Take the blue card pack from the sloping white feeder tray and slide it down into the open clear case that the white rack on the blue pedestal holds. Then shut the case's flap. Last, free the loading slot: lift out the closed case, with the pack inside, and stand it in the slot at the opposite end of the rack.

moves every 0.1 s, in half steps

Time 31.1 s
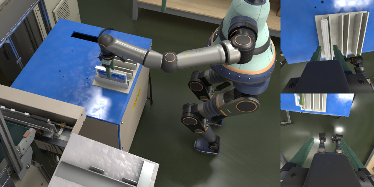C554 R537693516500600500527500596080e578663566 L476768477502599512527488596036e540708443

L500512500
L500504500
hold
hold
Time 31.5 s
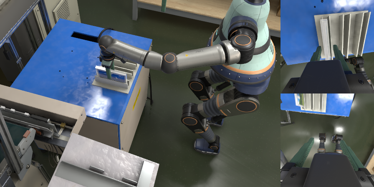C554 R537693516500600500527500596080e578663566 L476770477502599512527488596036e540709443

hold
L500500500500500500497
L500500500500500500497
L500500500500500500497
L500500500500500500497
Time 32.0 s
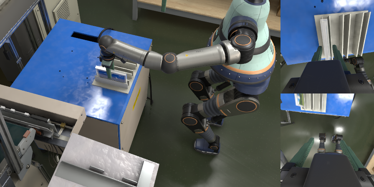C554 R537693516500600500527500596080e578663566 L476770477502599512527488596032e540709443

L500500500500500500497
L500500500500500500497
L500500500500500500497
L500500500500500500497
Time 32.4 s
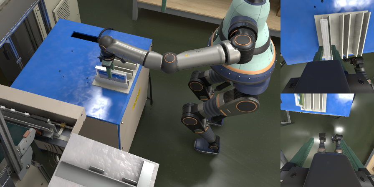C554 R537693516500600500527500596080e578663566 L476770477502599512527488596026e540709443

L500500500500500500497
L500500500500500500497
L500500500500500500497
L500500500500500500497
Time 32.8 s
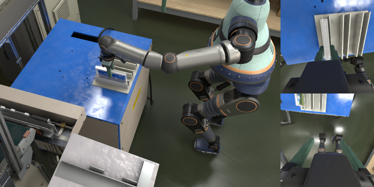C554 R537693516500600500527500596080e578663566 L476770477502599512527488596020e540709443

L500500500500500500497
L500500500500500500497
L500500500500500500497
L500500500500500500497
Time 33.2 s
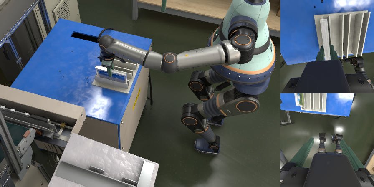C554 R537693516500600500527500596080e578663566 L476770477502599512527488596015e540709443

hold
L500500498498500500497
L500500498498500500497
L500500498500500500497
L500500498500500500497
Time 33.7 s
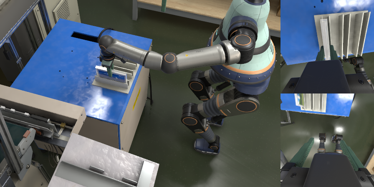C554 R537693516500600500527500596080e578663566 L476770477502599512527487596014e540709443

L500500498500500500497
L500500498498500500497
L500498498498500500497
L498496500496500500497
L498492502496500500497
